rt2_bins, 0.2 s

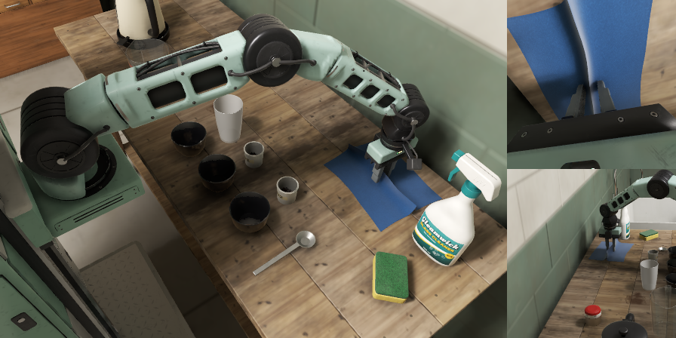R 845 -366 17, 0 0 -100, -100 9 0, 23. Camera 209 -723 818, 37 53 -77, 82 -57 0

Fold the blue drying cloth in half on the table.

0 128 128 128 128 128 128 254
